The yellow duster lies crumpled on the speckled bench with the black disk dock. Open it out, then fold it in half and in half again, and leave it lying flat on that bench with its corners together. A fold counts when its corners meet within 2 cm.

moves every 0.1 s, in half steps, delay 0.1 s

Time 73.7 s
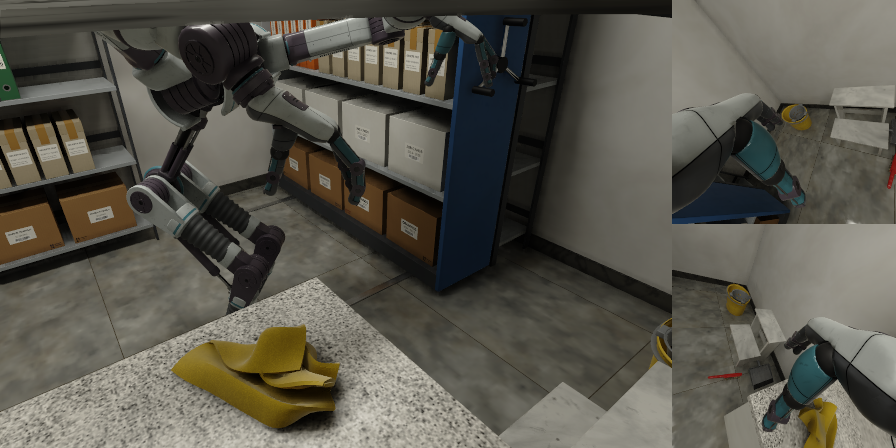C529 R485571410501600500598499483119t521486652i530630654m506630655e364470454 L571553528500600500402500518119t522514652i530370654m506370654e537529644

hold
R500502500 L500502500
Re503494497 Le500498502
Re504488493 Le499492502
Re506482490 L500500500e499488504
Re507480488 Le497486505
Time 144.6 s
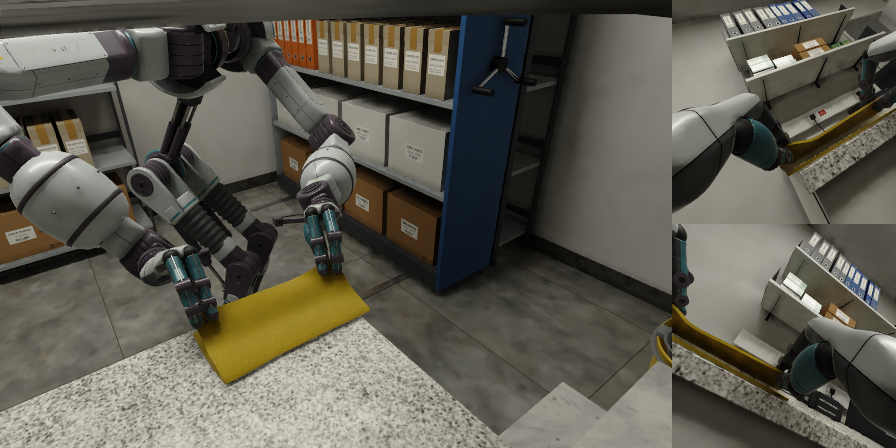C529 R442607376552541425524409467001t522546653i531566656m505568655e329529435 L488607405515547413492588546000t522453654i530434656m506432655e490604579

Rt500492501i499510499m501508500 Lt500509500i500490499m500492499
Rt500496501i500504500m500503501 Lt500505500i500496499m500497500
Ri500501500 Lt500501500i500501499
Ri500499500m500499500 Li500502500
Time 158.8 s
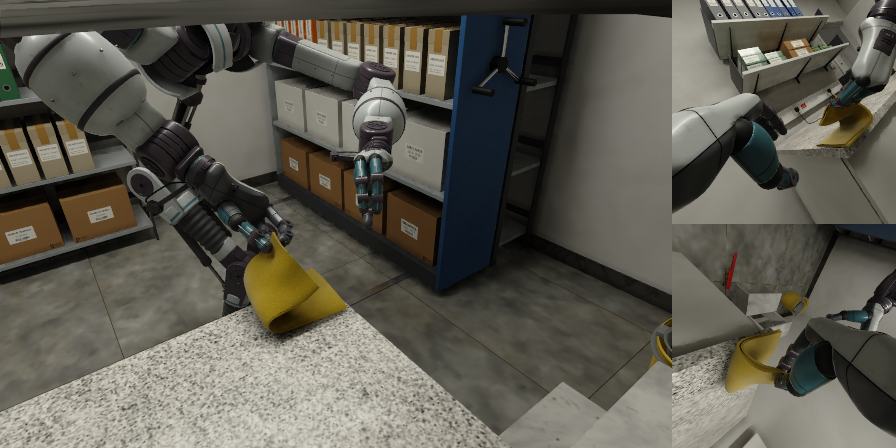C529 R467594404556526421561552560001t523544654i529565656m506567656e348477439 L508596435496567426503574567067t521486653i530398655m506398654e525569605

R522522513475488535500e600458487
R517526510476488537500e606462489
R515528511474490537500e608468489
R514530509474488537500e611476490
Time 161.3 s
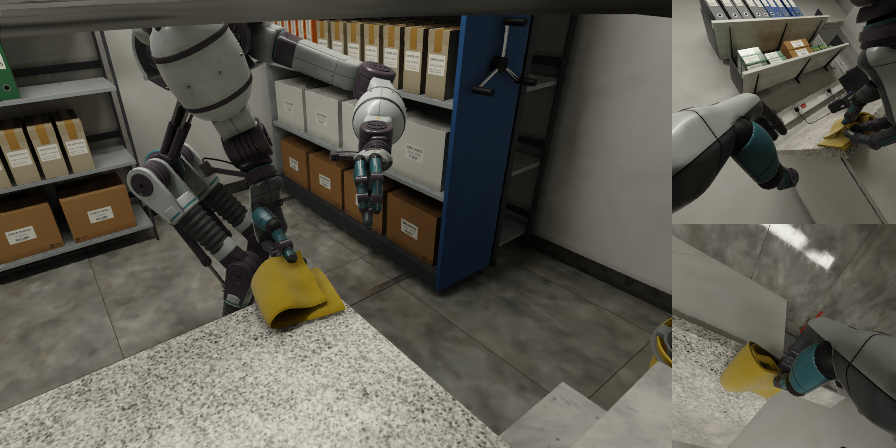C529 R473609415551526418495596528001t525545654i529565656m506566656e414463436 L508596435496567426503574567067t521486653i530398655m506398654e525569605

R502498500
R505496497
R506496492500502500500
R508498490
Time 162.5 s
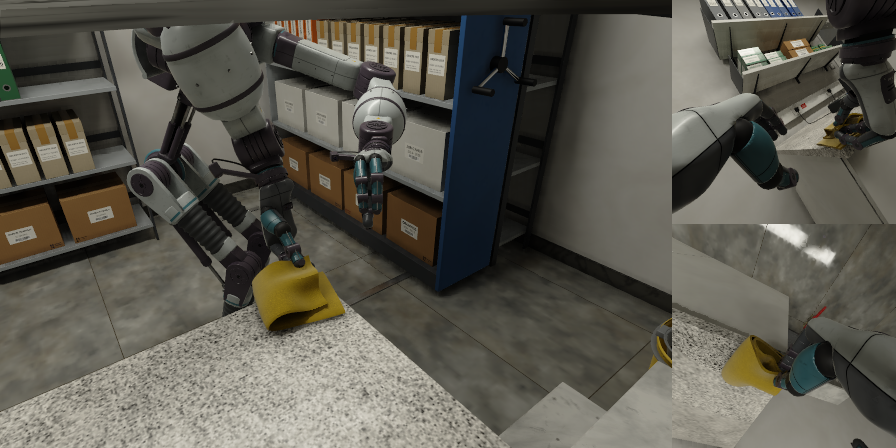C529 R477608410547526416497596528001t525545654i529565656m506566656e418463437 L508596435496567426503574567067t521486653i530398655m506398654e525569605

hold
hold
R501494496501502498500
R504486491504502493500
R505474486507504488500
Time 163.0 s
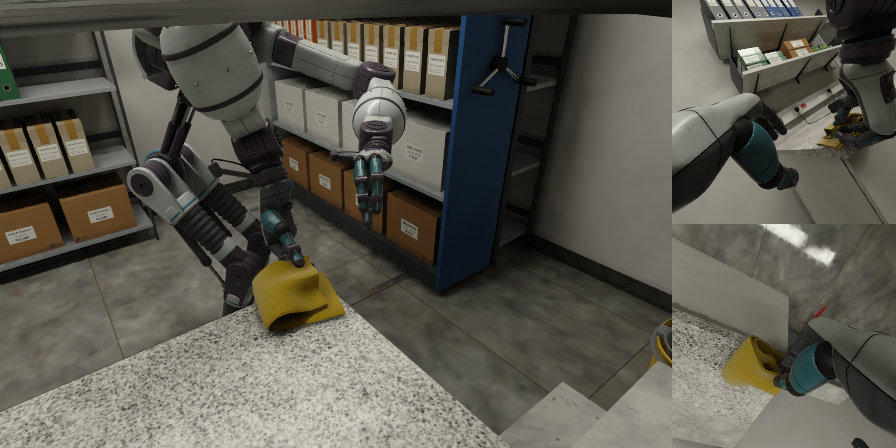C529 R477608409547526416497596528001t525545654i529565656m506566656e417462437 L508596435496567426503574567067t521486653i530398655m506398654e525569605

R506464482508506484500
R509456479510506481500
R511454477511506479500
R511454477511506479500
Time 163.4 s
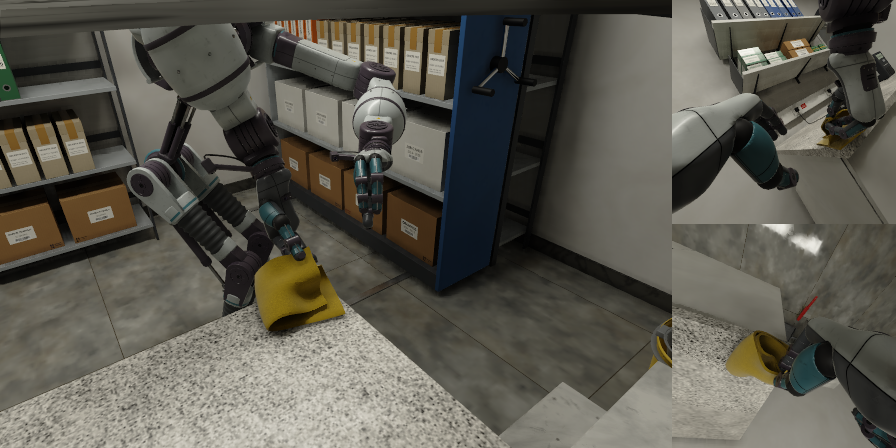C529 R479599405547526416511593535001t525544654i529565656m506566656e401458439 L508596435496567426503574567067t521486653i530398655m506398654e525569605

R509456477511506479500
R509458477511506479500
R508460480510506481500
R507470484507504486500
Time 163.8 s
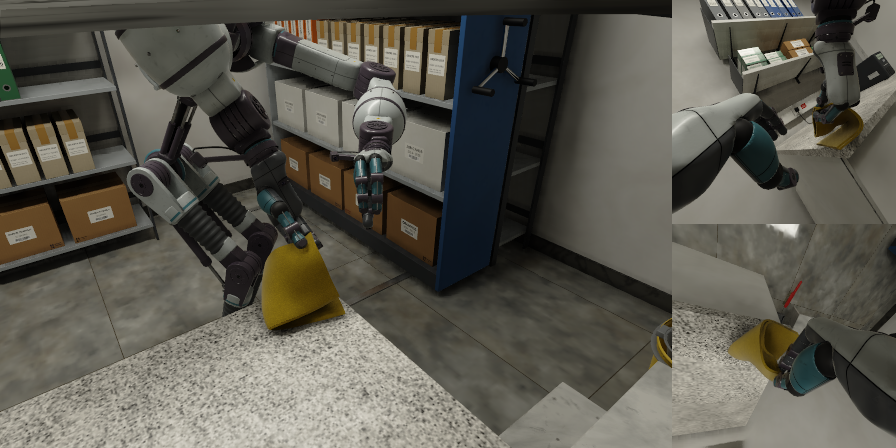C529 R481591401547526416525588541001t524544654i529565656m506566656e390457439 L508596435496567426503574567067t521486653i530398655m506398654e525569605

R506480490504502491500
R503492495
R501496498500500498500
hold
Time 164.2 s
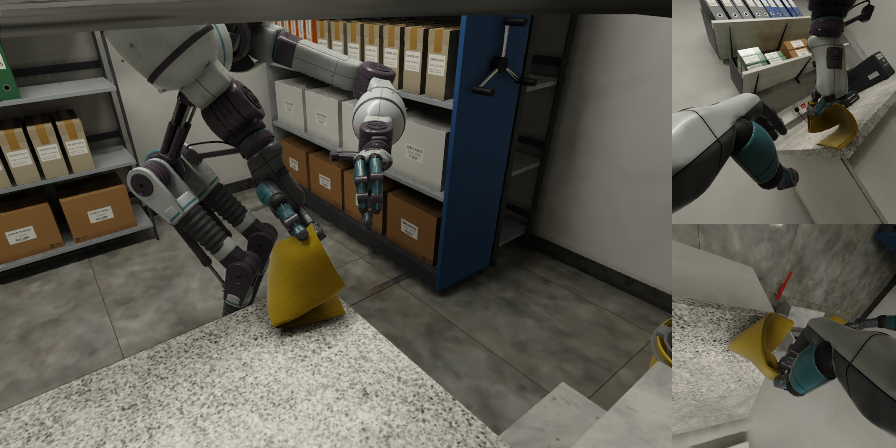C529 R482586399547526416532584544001t524544654i529565656m506566656e383458440 L508596435496567426503574567067t521486653i530398655m506398654e525569605

hold
hold
hold
R500506500
R500512500500500502500
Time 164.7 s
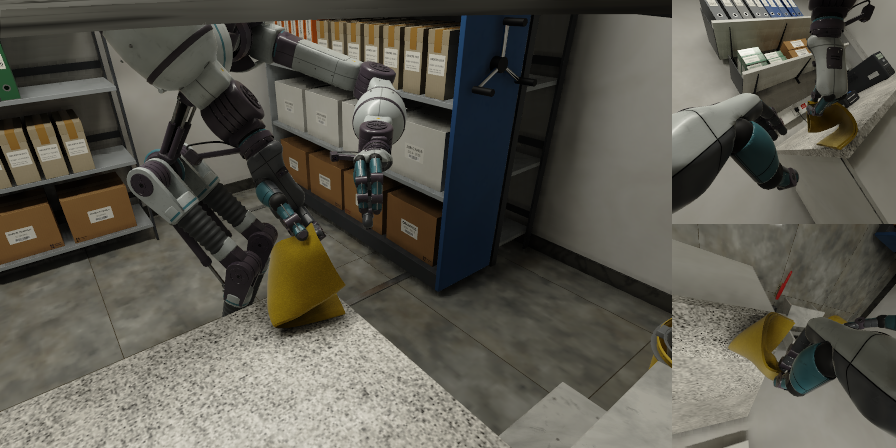C529 R482586399547526416533584544001t524544654i529565656m506566656e383458440 L508596435496567426503574567067t521486653i530398655m506398654e525569605

R498520499499500504500
R496526499497500505500
R496530499497500505500
R496530499497500505500
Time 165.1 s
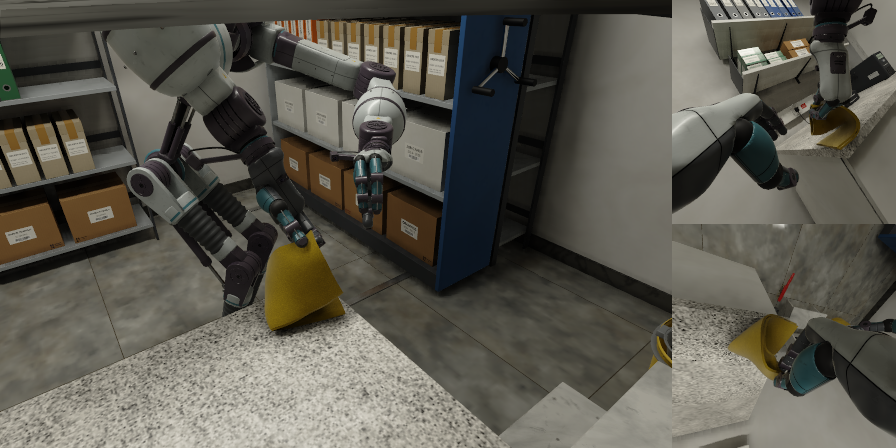C529 R481590398546526415531585543001t524544654i529565656m506566656e385460438 L508596435496567426503574567067t521486653i530398655m506398654e525569605

R496522499497500505500
R498514500
R499506502499500502500
R500502500
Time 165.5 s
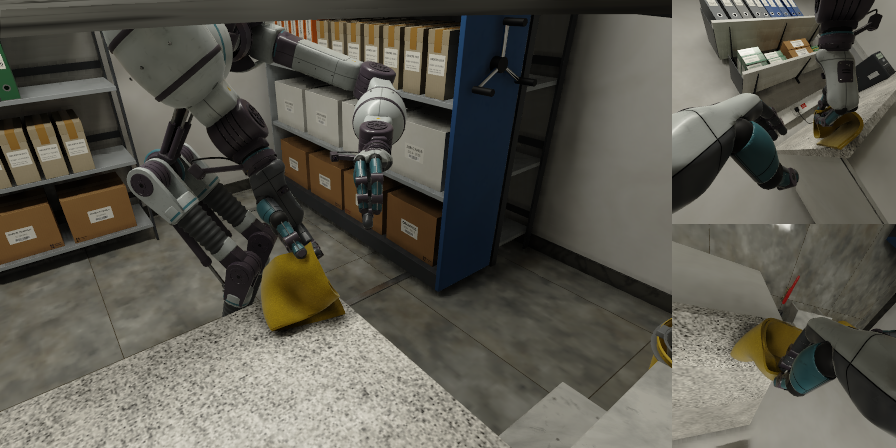C529 R481595398546526415528587541001t524544654i529565656m506566656e388463436 L508596435496567426503574567067t521486653i530398655m506398654e525569605

hold
hold
R500504500
R502508501499500502500
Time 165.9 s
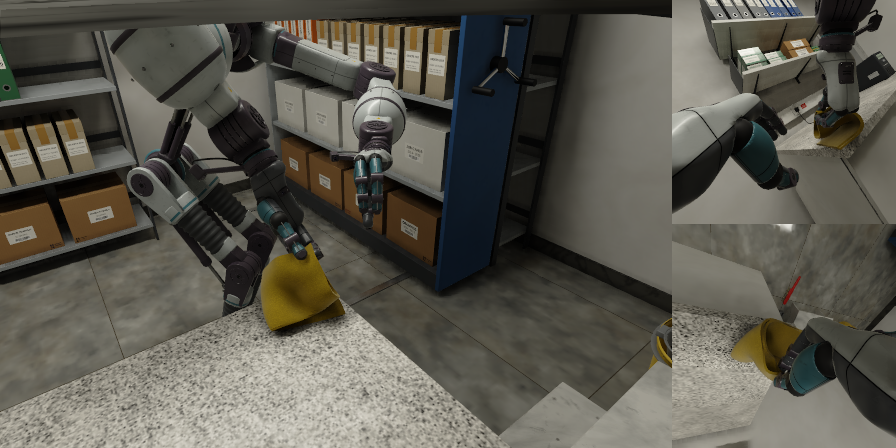C529 R481595398545526415528587541001t524544654i529565656m506566656e388463436 L508596435496567426503574567067t521486653i530398655m506398654e525569605

R505514503497498507500
R508518506496498509500
R507522511495498512500
R504522516491498514500
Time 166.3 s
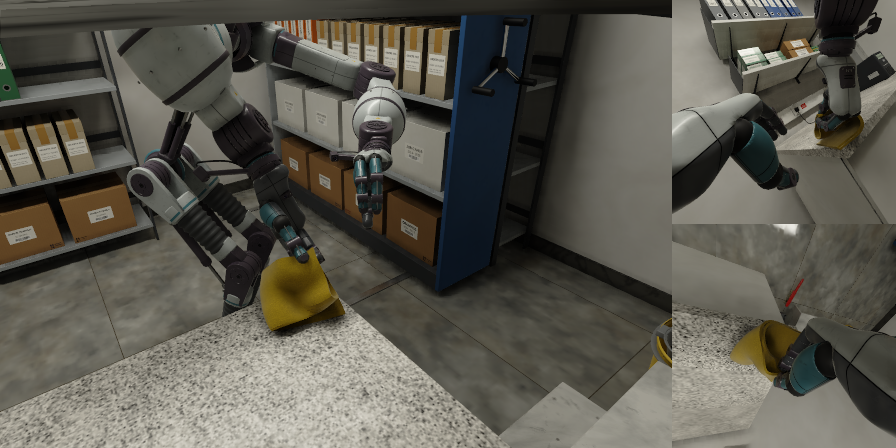C529 R481598399545526415524589540001t524544654i529565656m506566656e393463435 L508596435496567426503574567067t521486653i530398655m506398654e525569605

R499522521492498516500
R496522526492498518500
R494522526492500518500
R491520525493502516500
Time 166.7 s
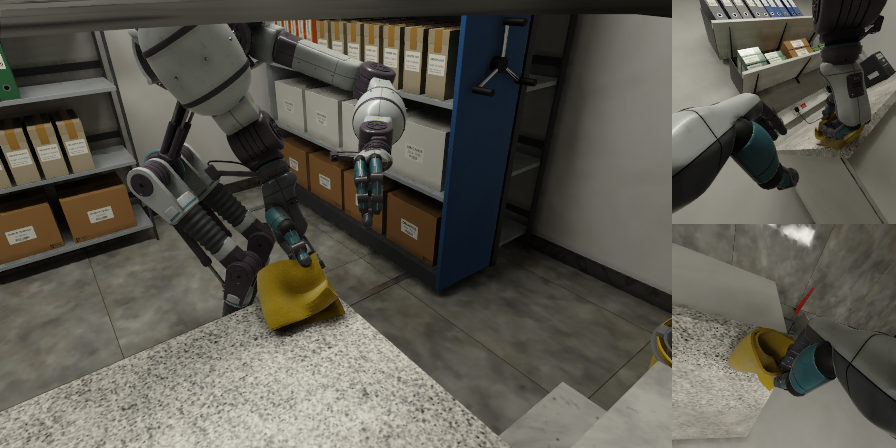C529 R481603403543526414513593534001t525545654i529565656m506566656e406463436 L508596435496567426503574567067t521486653i530398655m506398654e525569605

R491518523493502514500
R491518521495500512500
R493514514496500509500
R496508507
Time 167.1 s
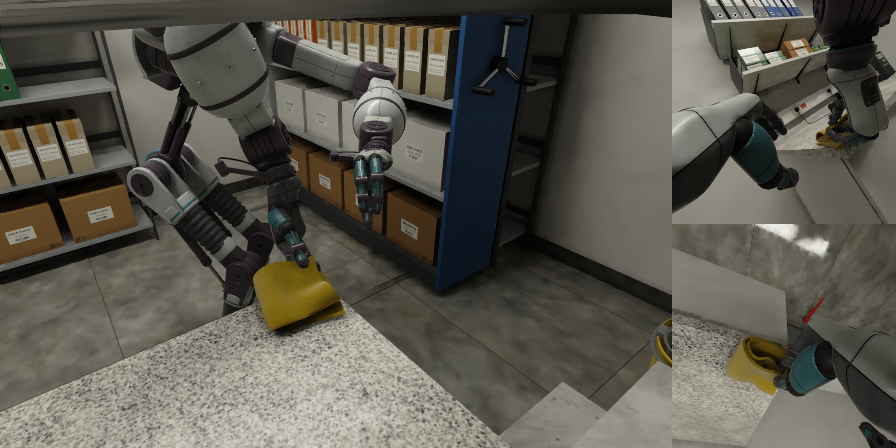C529 R479607408540526412503596529001t525545654i529565656m506566655e418463437 L508596435496567426503574567067t521486653i530398655m506398654e525569605

R499502504
R499502502500500502500
hold
hold
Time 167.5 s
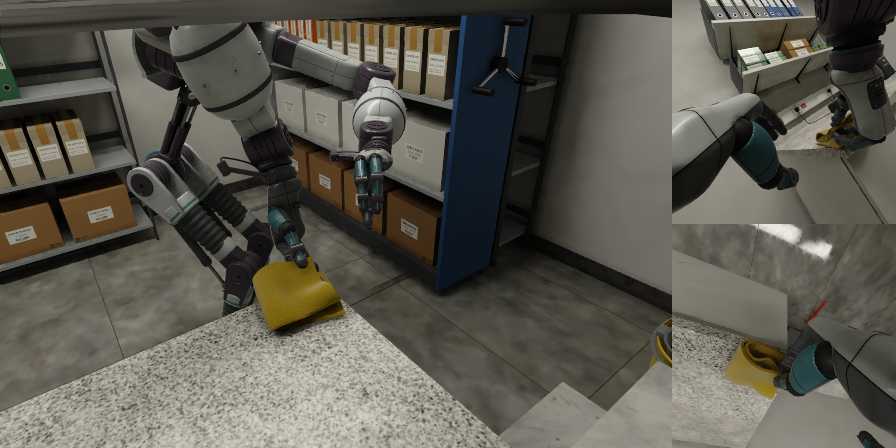C529 R479608409540526412501596529001t525545654i529565656m506566655e420463437 L508596435496567426503574567067t521486653i530398655m506398654e525569605

R504500499 Lt500502500i500498500m500499500
R506500501501500496500 Lt500505500i500495500m500495500
R511502504501500494500 Lt500508500i500492500m500492500
R513502503502500491500 Lt500510500i500490500m500490500
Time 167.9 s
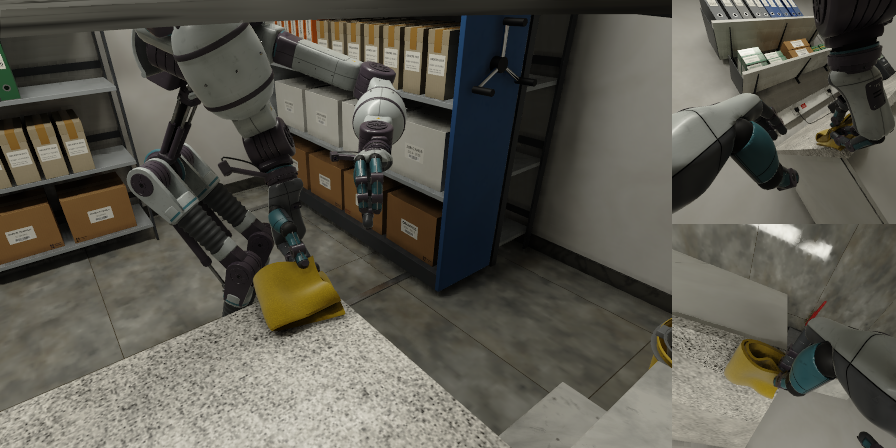C529 R480608409540526412502596529001t525545654i529565656m506566655e420464437 L508596435496567426503574567071t521488653i530396655m506397654e525569605

R515502505502498491500 Lt500511500i500489500m500489500
R518502506502498489500 Lt500511500i500489500m500489500
R518504506502498489500 Lt501511500i500490500m500489500
R517504504502498489500
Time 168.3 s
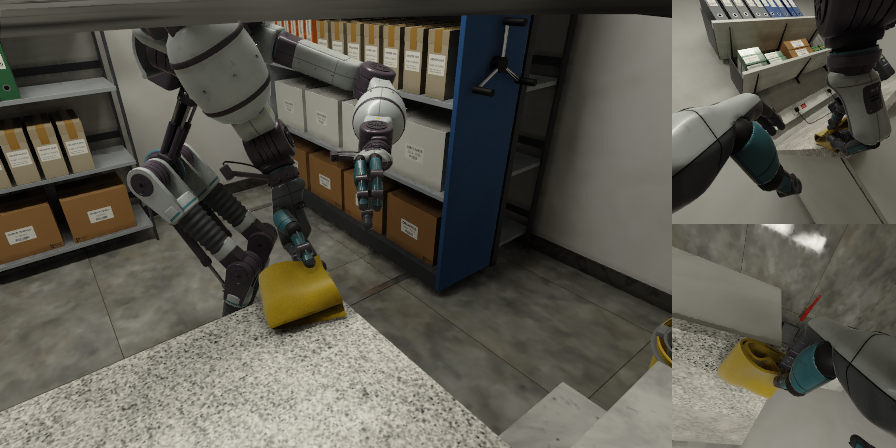C529 R483608410542524413508595530001t525545654i529565656m506566655e416467434 L508596435496567426503574567098t521501653i530382655m505383655e525569605

R513502501
R507502503501498496500 Lt500501500
R502500501
hold
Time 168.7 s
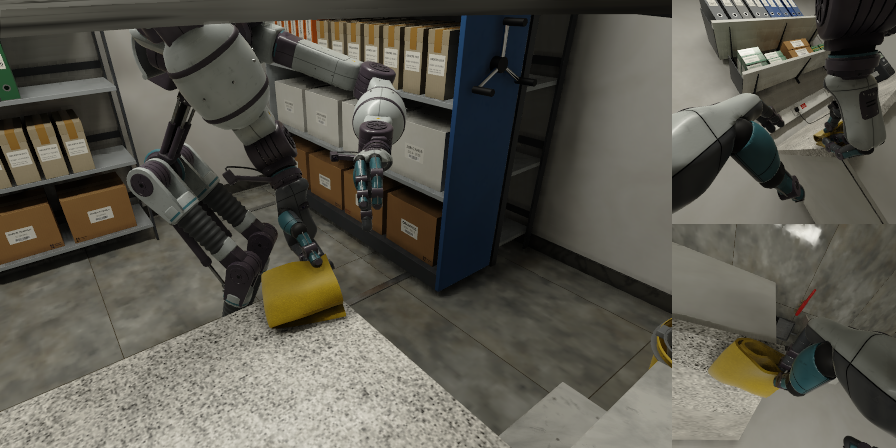C529 R486608411544523413513594531001t525544654i529565656m506566655e412471431 L508596435496567426503574567112t522508653i530376655m505376655e525569605

hold
hold
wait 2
R501494498500502498500
R501486496501504496500
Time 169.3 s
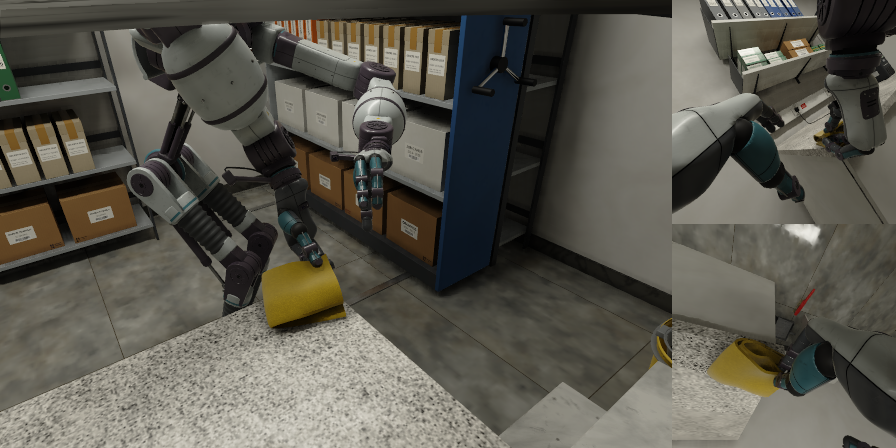C529 R486608411544523413513594531001t525544654i529565656m506566655e412471431 L508596435496567426503574567112t521508653i530376655m505376655e525569605

R500476492504506493500
R501466487506508492500
R500460484508510490500
R502456483507512488500
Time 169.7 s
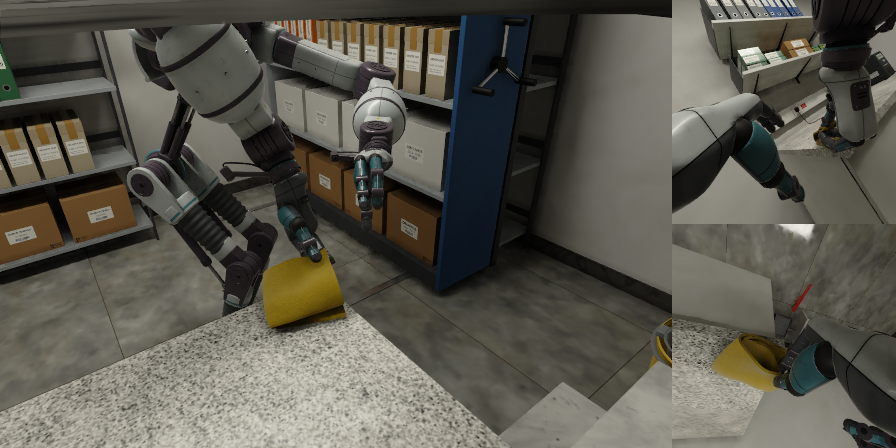C529 R486604409542523412518593533001t525544654i529565656m506566655e408467433 L508596435496567426503574567112t521508653i530376655m505376655e525569605

R502456481507512488500
R502458481508510490500
R504464483506508492500
R507468484503506493500
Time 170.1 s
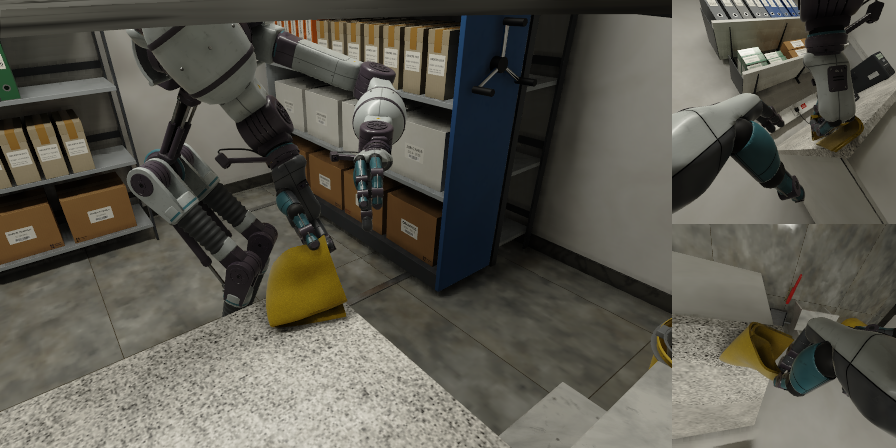C529 R486595405537525410529588537001t525544654i529565656m506566655e401461437 L508596435496567426503574567112t521508653i530376655m505376655e525569605

R508476484501504496500
R507482486
R506488490
R504492493
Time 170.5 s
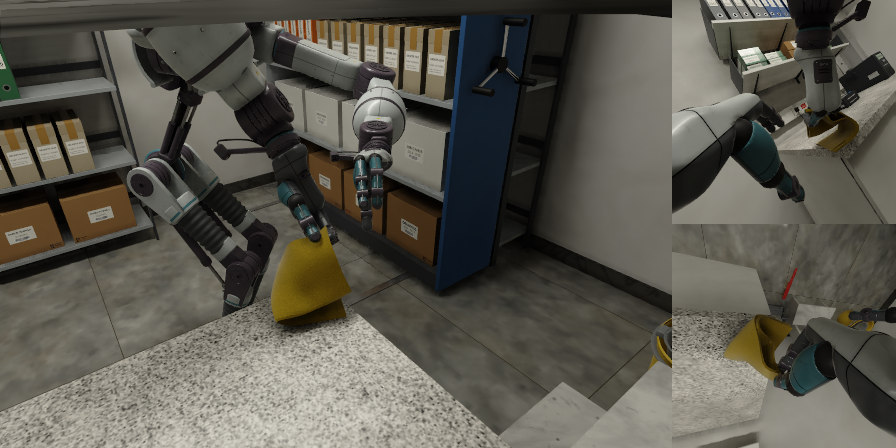C529 R487589402535526410533587537001t525544654i529565656m506566655e399457439 L508596435496567426503574567112t521508653i530376655m505376655e525569605

hold
hold
hold
hold
R500506500500500502500
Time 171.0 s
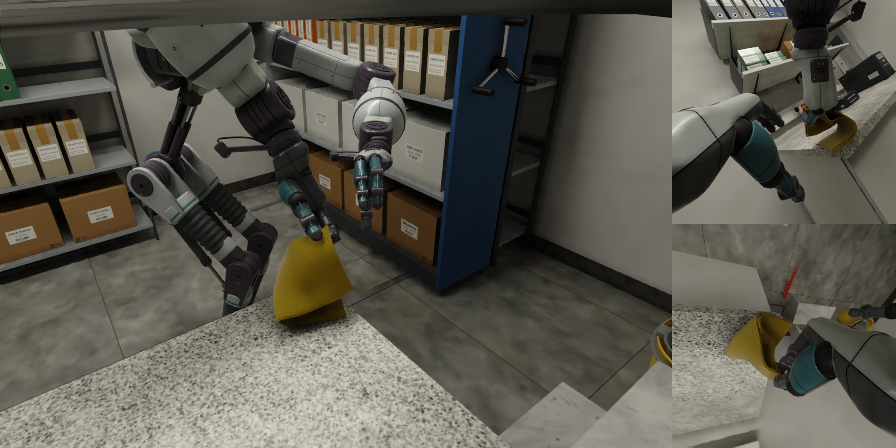C529 R488588401535526410533587537001t525544654i529565656m506566655e399456440 L508596435496567426503574567112t521508653i530376655m505376655e525569605

R500512500499500504500
R501522498497498507500
R503530495496496509500
R501536496496496509500
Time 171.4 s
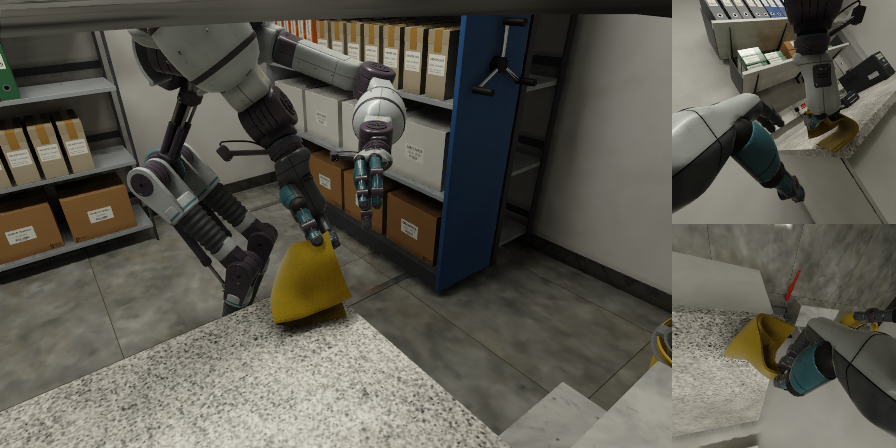C529 R488592401535526410529588537001t525544654i529565656m506566655e402457439 L508596435496567426503574567112t521508653i530376655m505376655e525569605

R500536500496498511500e546514493
R500534508495496514500e551508500
R499530515495494514500e552506504
R499528521495494514500e548506503
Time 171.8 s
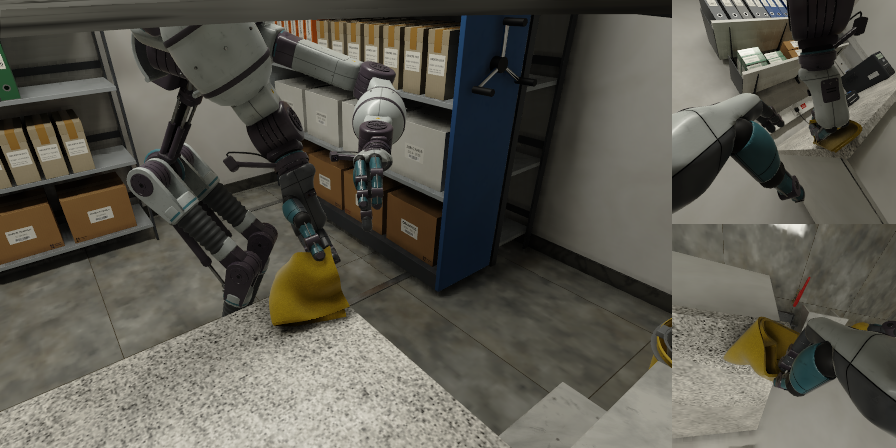C529 R488599401535526410520592534001t525544654i529565656m506566655e411460438 L508596435496567426503574567112t521508653i530376655m505376655e525569605

R499524523495494514500
R498524525495494512500
R498520525494494510500
R500518525496496509500e526514498
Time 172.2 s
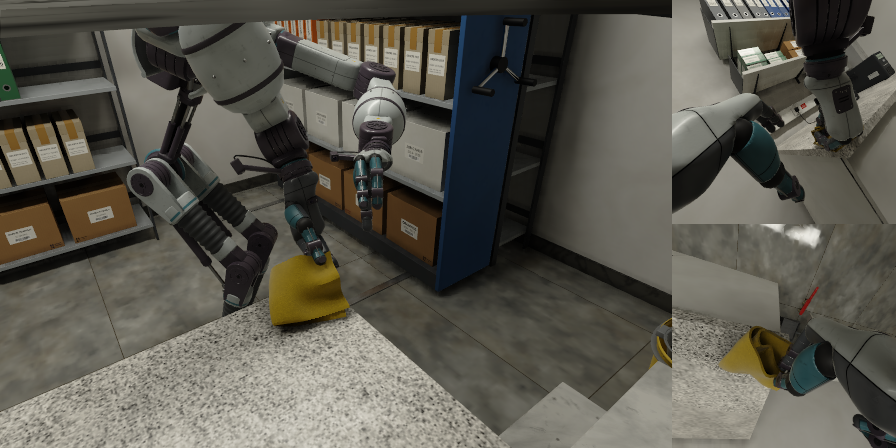C529 R488604406537525410510594531001t525544654i529565656m506566655e421462439 L508596435496567426503574567112t521508653i530376655m505376655e525569605

R499516523496496507500e512518491
R498512517e499520486
R498508511499498502500e493516487
Re494510493
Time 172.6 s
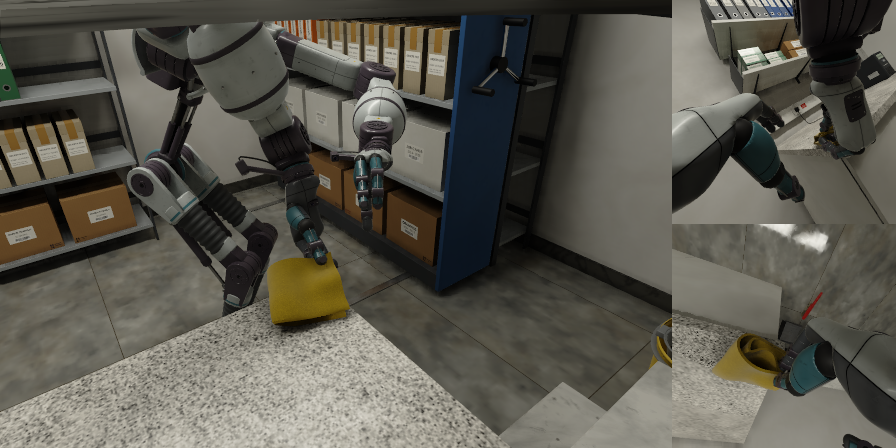C529 R487607411538524411506596529001t525544654i529565656m506566655e424466437 L508596435496567426503574567112t521508653i530376655m505376655e525569605

hold
hold
hold
hold
R498498499
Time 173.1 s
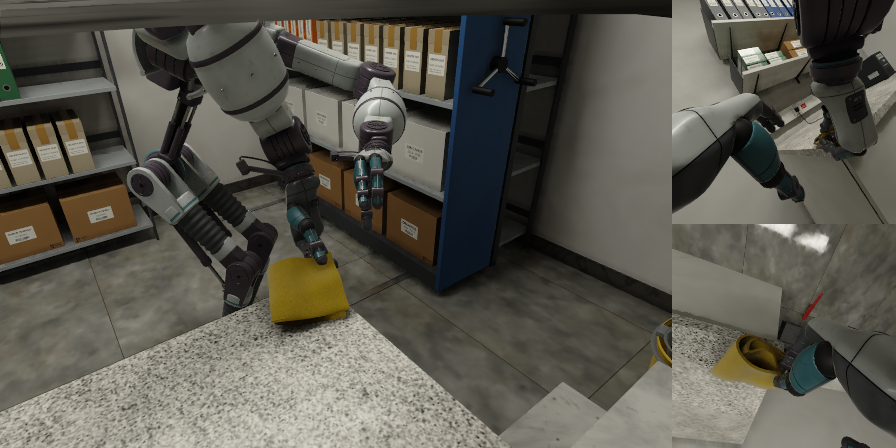C529 R488607411538524411505596528001t525544654i529565656m506566655e423467436 L508596435496567426503574567112t521508653i530376655m505376655e525569605

R498494499
R497488495
R496484493
R496484491
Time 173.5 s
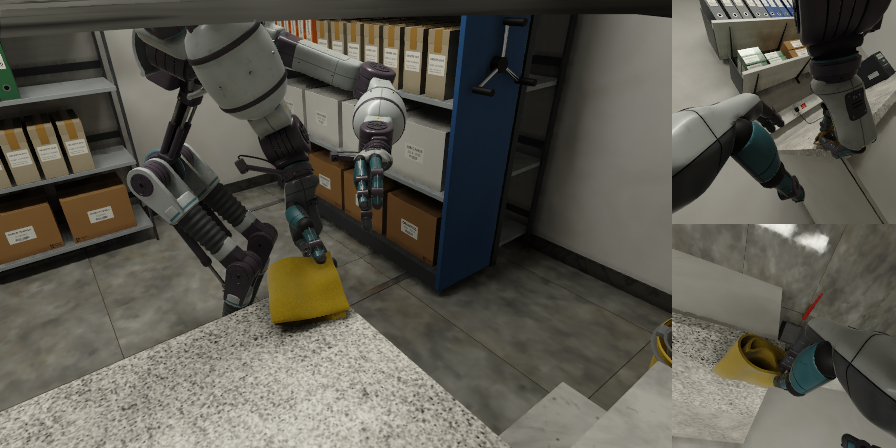C529 R487606410538524411505596528001t525544654i529565656m506566655e422465437 L508596435496567426503574567112t521508653i530376655m505376655e525569605

R494484491
R496486493
R499492496
R500498498
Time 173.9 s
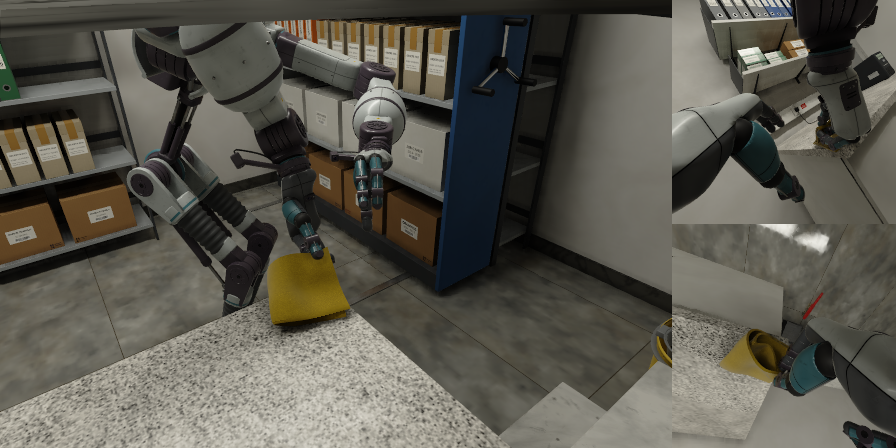C529 R486603409538524411505596528001t525544654i529565656m506566655e420462439 L508596435496567426503574567112t521508653i530376655m505376655e525569605

hold
hold
hold
hold
Le496510501
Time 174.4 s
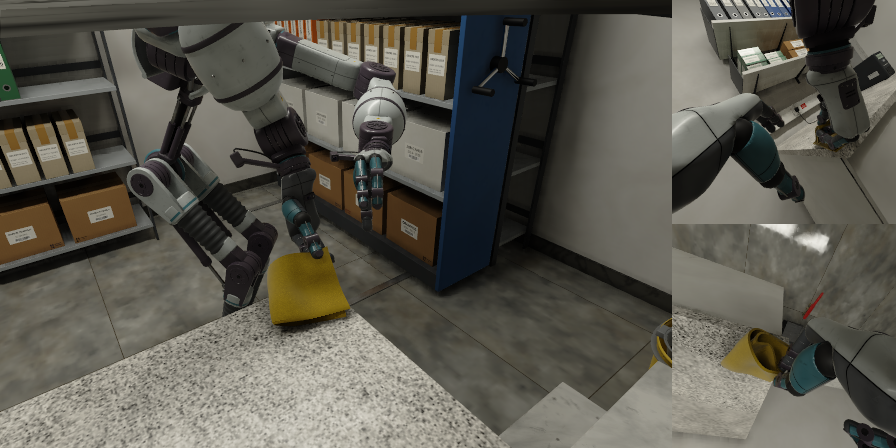C529 R486602408538524411505596528001t525544654i529565656m506566655e420462439 L508596435496567426503574567112t521508653i530376655m505376655e525569605

Le494516501
L500502500e494516501
Le494516501
Le494516501
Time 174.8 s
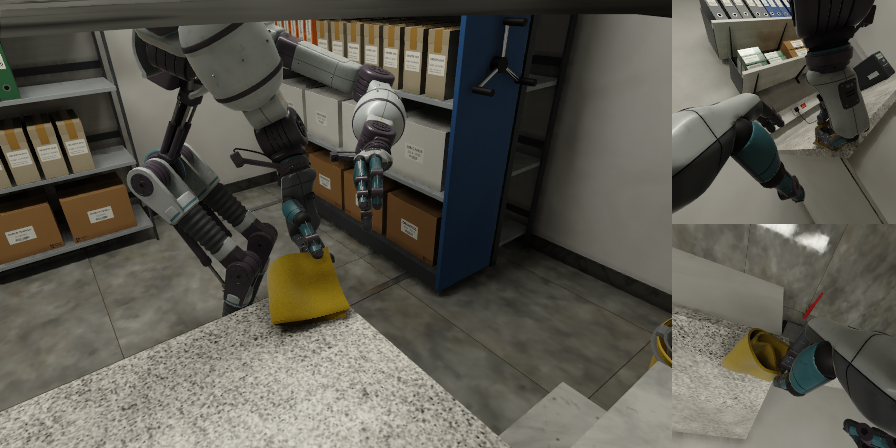C529 R486602408538524411505596528001t525544654i529565656m506566655e420462439 L508596435496567426503574567112t521508653i530376655m505376655e524572605

Le494516501
Le494518501
Le494518501
Le492520502
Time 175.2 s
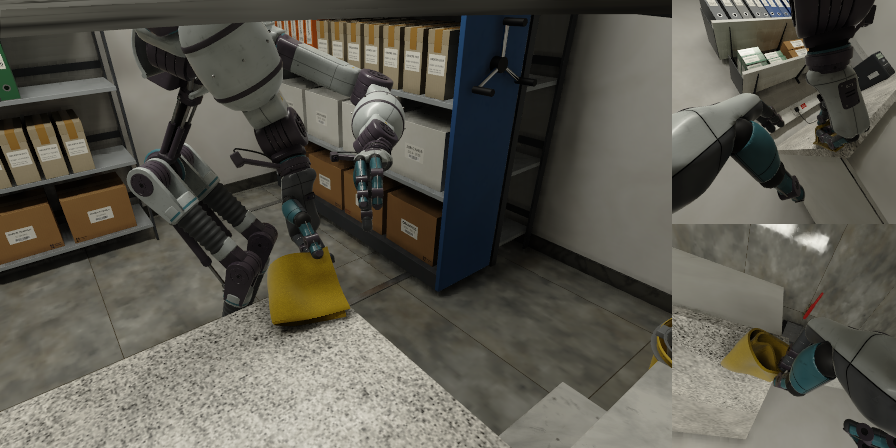C529 R486602408538524411505596528001t525544654i529565656m506566655e420462439 L508596435496567426503575567112t521508653i530376655m505376655e523575606

Le490520500
Le490522500
Le488526501
Le485532499
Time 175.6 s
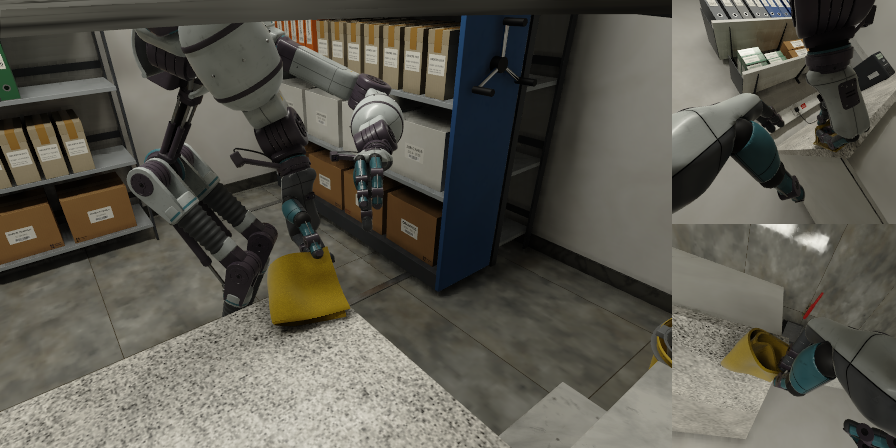C529 R486602408538524411505596528001t525544654i529565656m506566655e420462439 L508596435496567426503574567112t521508653i530376655m505376655e521579606

L500500500e484534500
L498502500e479540499
Le473548498
Lt500498500m500501500e466554494
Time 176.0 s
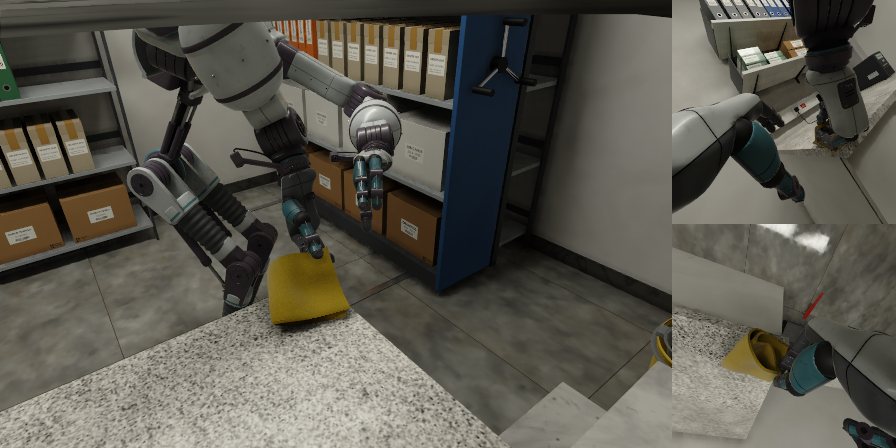C529 R486602408538524411505596528001t525544654i529565656m506566655e420462439 L508596435496567426503575567112t521508653i530376655m505376655e518586606

R500502500 L499504494502500500500t500495500i500504500m500504500e477532489
R500504500498498499500 L496506484506502499500t500494500m500505500e498494482
R498510500498496499500 L495508470510504498500t500494500i500504500m500505500e517452467
R499514502499494496500 L492514457512506499500i500504500m500504500e524426453
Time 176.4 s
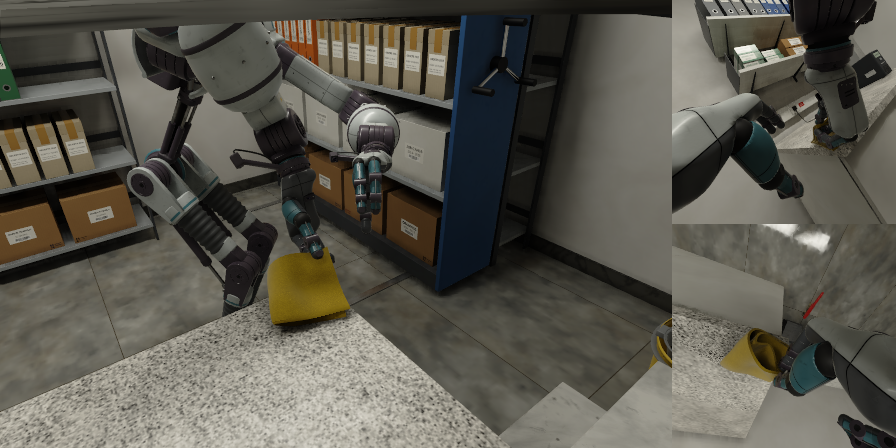C529 R486603409539523411506596528001t525544654i529565656m506566655e420462438 L508597433495569428504573569102t522503653i530380655m506380654e514591604

R499516502499492494500 L488518447516506498500t500496501i500501500m500501500e521412440
R499516502499492494500 L487520444518506498500t500501500i500501500m500501500e512410429
R499514504497492495500 L487516446518506498500t500501500i500501500m500501500e499422428
R499514504497492495500 L486518450516506498500e486446433
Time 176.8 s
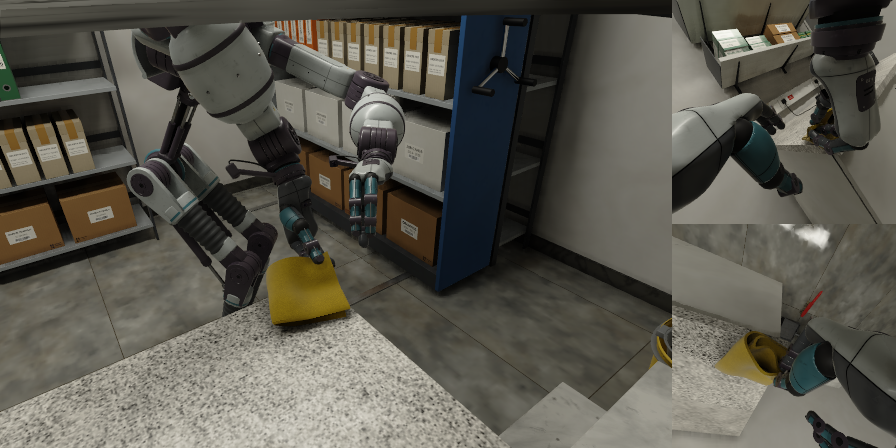C529 R486606409544521413508596527001t525544654i529565656m506566655e416467434 L505601422493577436509564576097t522500653i530383655m506382654e518574592

R499510504 L480516459514506499500e480470443
R499506502 L476514467512504497500
R500502502500498500500 L474514475510502498500
L473512480508502498500e483496471
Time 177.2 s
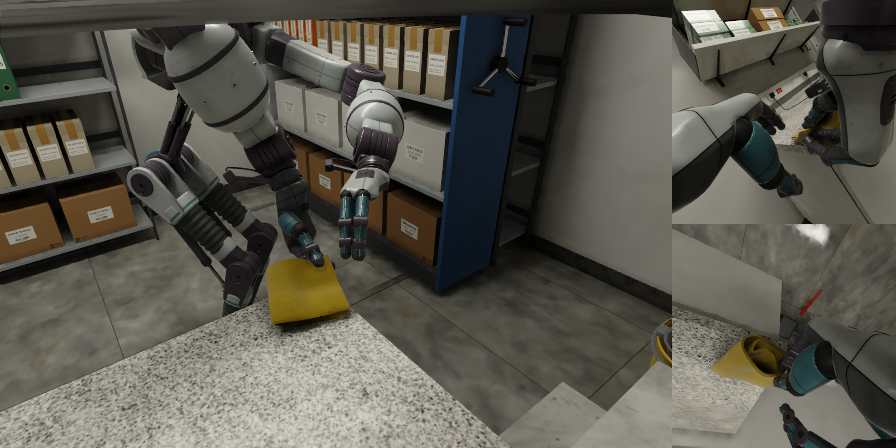C529 R486608410547519414509596526001t525544654i529565656m506566655e413471431 L500605414492583444512556582097t522500653i530384655m506383654e514566579

R500500500 L471512482508502498500e479512474
L473512482508500498500e480514476
L478510485506500499500
R500500500 L485506489504502499500
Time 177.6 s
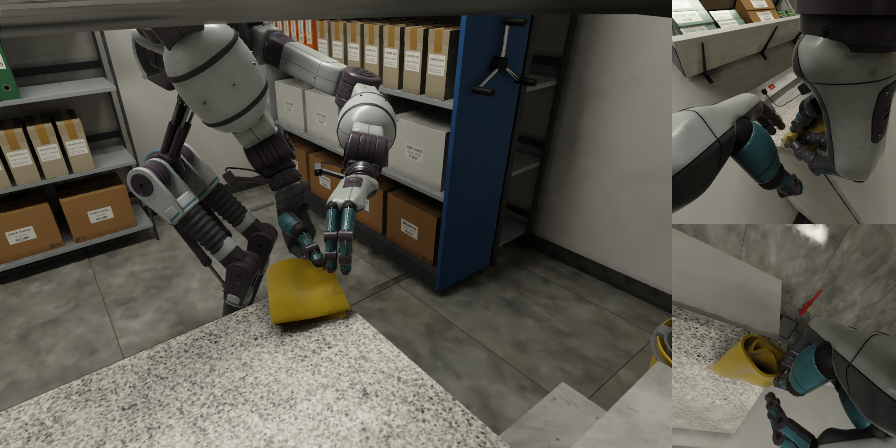C529 R486608410548519414509596526001t525544654i529565656m506566655e413472431 L494608410492586449514551585097t522500653i530384655m506383654e510567573

L493502496
L496500499502500500500
hold
L500500500
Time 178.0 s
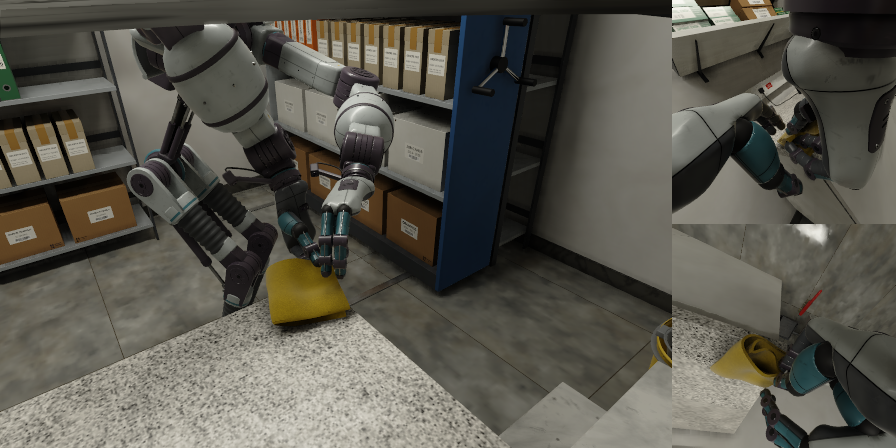C529 R486608410548519414509596526001t525544654i529565656m506566655e413472431 L493608409492587451514550585097t522500653i530384655m506383654e509567571

hold
hold
L500506498
L500512498
L499520496
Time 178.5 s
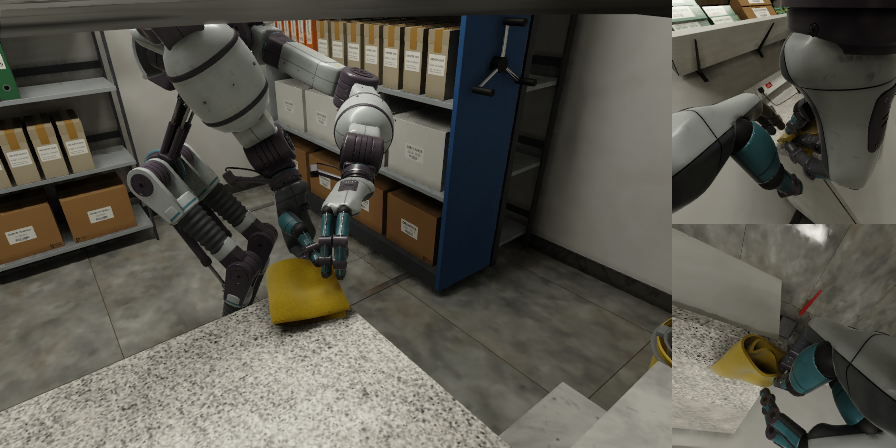C529 R486608410548519414509596526001t525544654i529565656m506566655e413472431 L493609409492587451514550586097t522500653i530384655m506383654e509567571

L499524494
L497526495
L499526494
L499522496
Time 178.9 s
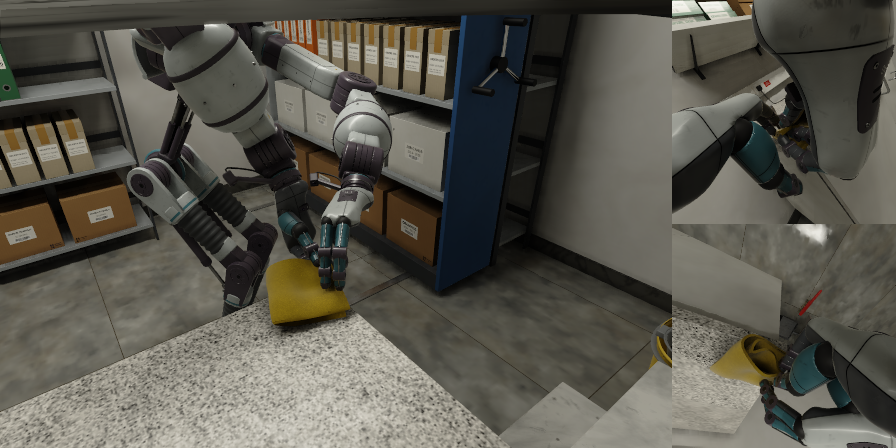C529 R486608410548519414509596526001t525544654i529565656m506566655e413472431 L492614408492587451514550586097t522500653i530384655m506383654e507570570

L497518497
L500514498
L500512498
Li500501500m500501500
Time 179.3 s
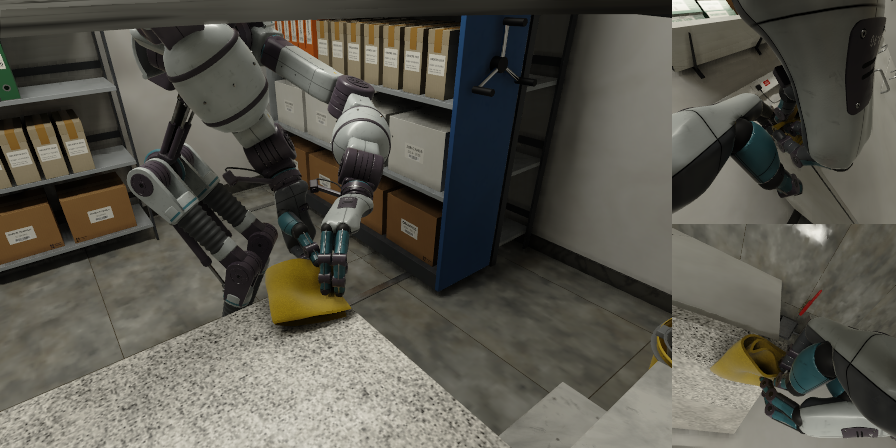C529 R486608410548519414509596526001t525544654i529565656m506566655e413472431 L492617408492586450514551585097t522500653i530383655m506383654e505573570

L500510498
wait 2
Ri499475489 Li500502500
Rt499525490i499483493m501494495
Rt497509496i500499498m500503498
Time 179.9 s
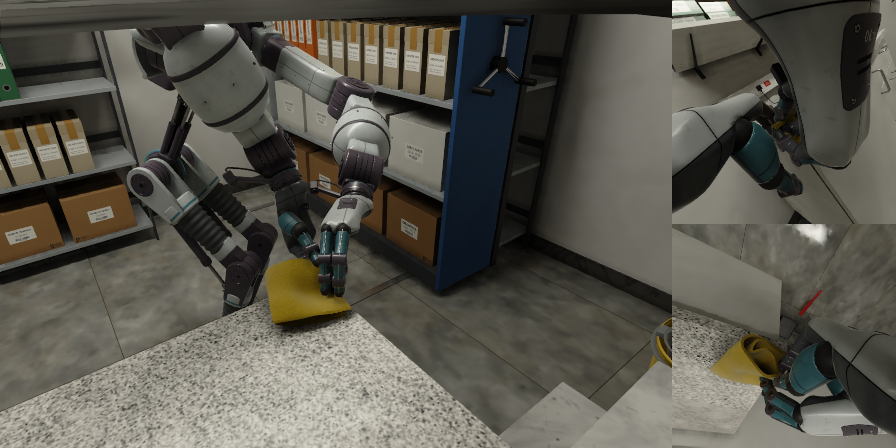C529 R486608410548519414509596526001t525544654i529565656m506566655e413472431 L492617408492586449514551585097t522500653i530383654m506383654e505574570

Rt497497499i501510500m500508499
Rt497495499i501509498m500508499
Rt497495500i501508499m500506500 Li500503501
Rt498496500i501508500m500506501 Lm501501501
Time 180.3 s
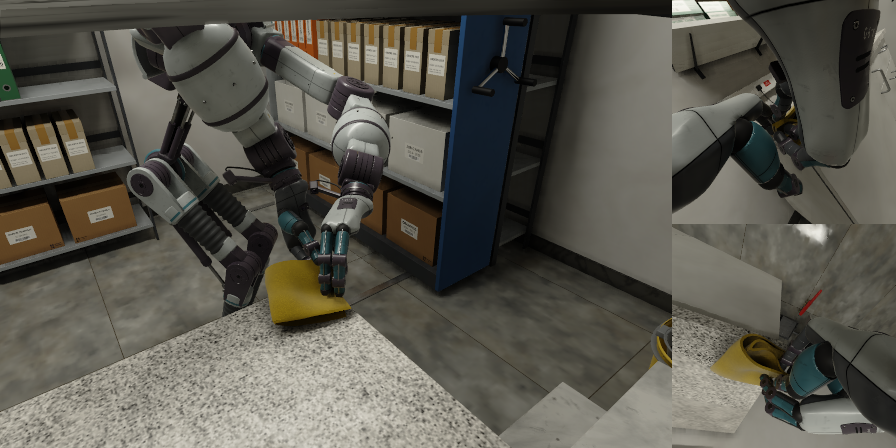C529 R486607410548519414509596526009t523542653i530571654m506573654e413471431 L492617408492586449514551585097t522500653i530383654m506383654e505574570

Rt499499500i501509501
Ri500509501m500505501
Ri500510502 Li500503500
Rt500502500i500507502m500502501 Lm500502500
R496508501t501506499i500502501m500499500
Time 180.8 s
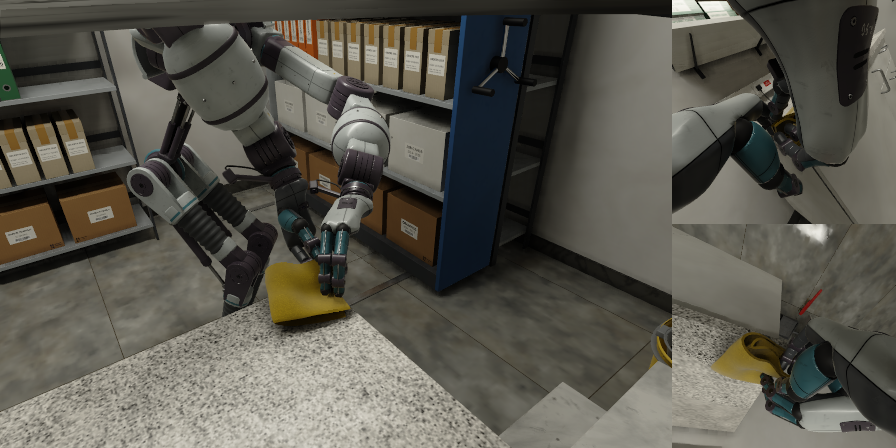C529 R486607410548519414509596526013t521540653i530572652m506576654e413471431 L492617408492586450514551585097t522500653i530383654m506384655e505574570

R493508506t501510497i500499500m500498499 Li501504501
R487504513i500499500m500498500
R478500520t500504499i500501501
R468498528t500502500i500501501m500500501 Lm500501500
